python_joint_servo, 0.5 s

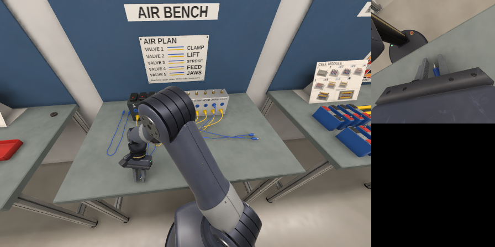R joints -42 45 89 26 67 -140, 292 331 16, -48 10 -87, 22 98 -1, 26. Torso joints 480. Base. Camera 21 146 657, 69 -8 -72, -11 -99 0
arm.servo_j([-0.736, 0.782, 1.551, 0.450, 1.167, -2.437])
arm.gripper.move(0.026)
torso.move(0.480)
base.move(0.000, 0.000, 0.000)

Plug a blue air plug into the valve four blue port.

arm.servo_j([-0.685, 0.821, 1.476, 0.420, 1.219, -2.479])
